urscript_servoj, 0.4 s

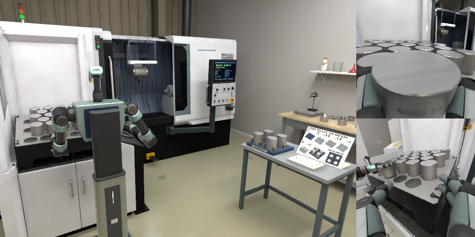R joints -7 30 115 88 -27 35, 574 -209 314, 82 57 0, 57 -82 1, 95, tips 0 -57 145, 12 55 147, -12 55 147. L joints 23 3 75 98 -21 -6, 762 176 305, 92 -35 16, -35 -94 -5, 76, tips 0 51 144, 12 -43 145, -12 -43 145. Torso joints 810. Base. Camera -1609 405 926, 82 -52 -25, -53 -85 2
servoj([-0.1148, 0.5191, 2.0091, 1.5429, -0.4653, 0.6089]) # right
rq_move(63) # right
set_thumb([0.000, -0.057, 0.145]) # right
set_index([0.012, 0.055, 0.147]) # right
set_middle([-0.012, 0.055, 0.147]) # right
servoj([0.3999, 0.0453, 1.3111, 1.7186, -0.3728, -0.1054]) # left
rq_move(101) # left
set_thumb([0.000, 0.051, 0.144]) # left
set_index([0.012, -0.043, 0.145]) # left
set_middle([-0.012, -0.043, 0.145]) # left
set_torso([0.810])
set_base([0.000, 0.000, 0.0000])

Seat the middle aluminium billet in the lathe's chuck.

servoj([-0.1227, 0.5253, 2.0124, 1.5569, -0.4582, 0.5978]) # right
set_index([0.012, 0.056, 0.147]) # right
servoj([0.1984, 0.0665, 1.7375, 1.0019, -0.4306, 0.6739]) # left
rq_move(131) # left
set_thumb([0.000, 0.014, 0.139]) # left
set_index([0.012, -0.016, 0.141]) # left
set_middle([-0.012, -0.016, 0.141]) # left
set_torso([0.811])
set_base([0.000, 0.000, 0.0002])
